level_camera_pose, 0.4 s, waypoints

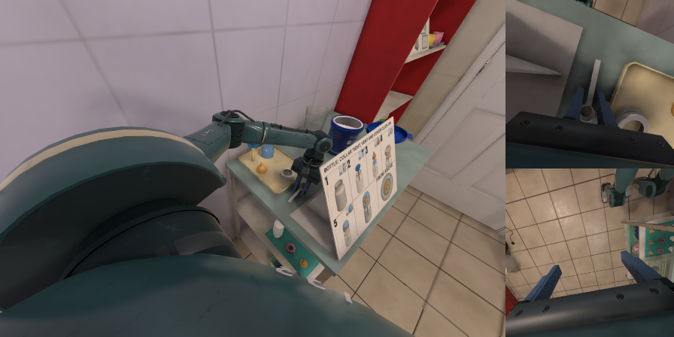R 445 269 -213, 0 100 0, -63 0 78, 110. L 184 517 422, -16 97 -16, -70 0 71, 24. Base. Head 51 44. Camera 536, 0 69 72, 100 0 0
R611567197500600500437500578110 L546629356484597484430500571024 B500500500 E500500

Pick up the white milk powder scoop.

L546629356484597484429500571014
